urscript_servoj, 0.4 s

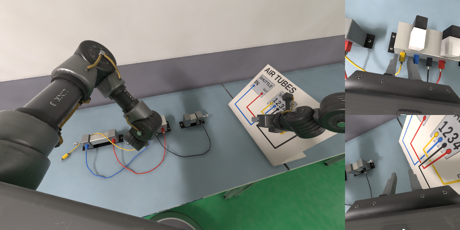R joints 100 49 -122 117 -35 -34 -51, 591 -277 177, 64 17 -75, 26 -97 0, 32. L joints 91 11 -139 120 -74 -46 52, 477 246 51, 51 25 -83, 44 -90 -1, 26. Torso joints 780. Base. Head 12 50. Camera 125 15 672, 64 13 -76, 20 -98 0
servoj([1.7530, 0.8626, -2.1240, 2.0403, -0.6085, -0.5930, -0.8881]) # right
rq_move(180) # right
servoj([1.5942, 0.1889, -2.4184, 2.0909, -1.2877, -0.7984, 0.9056]) # left
rq_move(194) # left
set_torso([0.780])
set_base([0.000, 0.000, 0.0000])
set_head([0.2012, 0.8644])

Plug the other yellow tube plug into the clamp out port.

servoj([1.7529, 0.8641, -2.1241, 2.0413, -0.6075, -0.5934, -0.8892]) # right
servoj([1.6218, 0.1798, -2.4116, 2.1294, -1.3153, -0.7783, 0.9492]) # left
set_base([0.000, 0.000, 0.0001])
set_head([0.1997, 0.8644])
